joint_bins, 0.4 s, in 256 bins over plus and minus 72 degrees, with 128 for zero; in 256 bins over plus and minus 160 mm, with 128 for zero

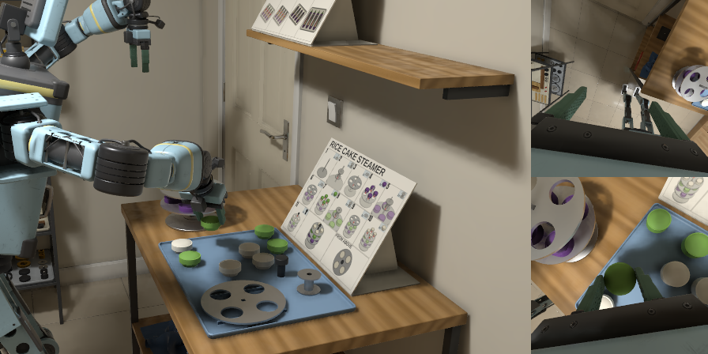R joints 108 72 -107 117 -97 47 3, 467 -298 90, 37 34 -87, 68 -73 0, 54. L joints 135 45 -88 81 -72 115 -139, 481 309 403, 0 0 -100, 0 -100 0, 110. Torso joints 484. Base. Camera -163 -1718 725, 46 83 -32, 88 -48 2

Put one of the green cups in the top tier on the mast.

138 114 132 123 134 138 137 115 128 128 128 128 128 128 128 255 128 128 128 128
